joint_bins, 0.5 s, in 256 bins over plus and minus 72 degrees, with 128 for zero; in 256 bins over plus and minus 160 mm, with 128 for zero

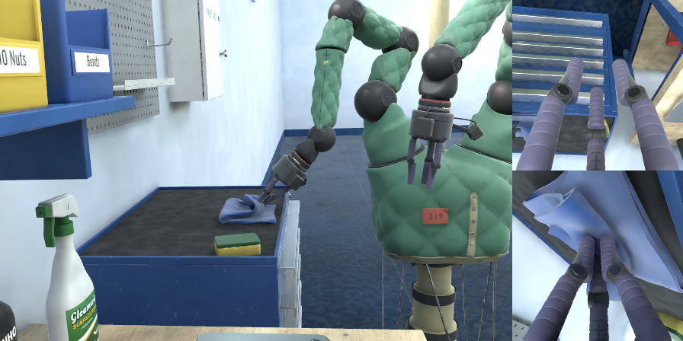R joints 59 -51 86 114 -135 39 68, 141 -506 37, 2 -70 -72, 2 72 -70, 8. L joints -39 31 14 103 -15 41 -7, 399 -131 151, 0 -13 -99, 85 53 -7, 32. Torso joints 348. Camera 1480 -367 388, -98 -11 -19, -10 99 -4

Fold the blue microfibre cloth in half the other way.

128 129 127 128 128 127 127 82 128 128 128 128 128 128 128 81 128
